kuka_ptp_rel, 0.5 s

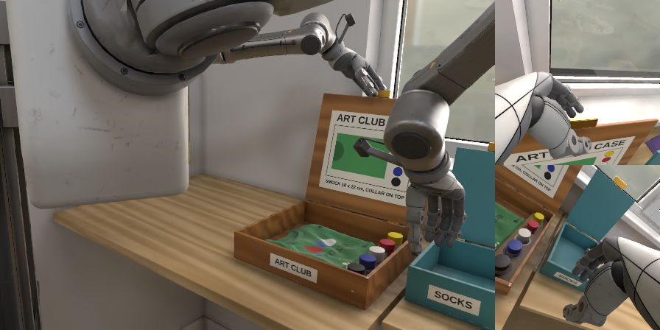R joints 103 41 -116 117 -138 48 -74, 542 -70 177, 0 0 -100, 95 30 0, 49, tips 13 18 134, 25 84 135, 7 83 135, -11 84 131. L joints 53 71 -44 101 62 -53 94, 767 348 389, 28 -62 -73, -84 -53 13, 41, tips 14 -22 134, 24 -79 135, 7 -80 135, -11 -80 132. Torso joints 799. Base. Camera -4 -558 471, 39 89 -25, 92 -40 2

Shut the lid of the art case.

R: PTP_REL {A1 0.02, A2 0.00, A3 0.03, A4 0.08, A5 -0.02, A6 0.09, A7 0.05}
R: GRIP(49.1)
L: PTP_REL {A1 -2.01, A2 1.18, A3 0.91, A4 3.10, A5 -2.51, A6 1.38, A7 1.96}
L: GRIP(28.7)
L: SET_thumb({thumb_x 1.1, thumb_y -5.9, thumb_z 0.0})
L: SET_index({index_x 0.0, index_y 8.1, index_z 0.0})
L: SET_middle({middle_x 0.0, middle_y 8.3, middle_z -0.1})
L: SET_ring({ring_x 0.0, ring_y 8.9, ring_z 0.0})
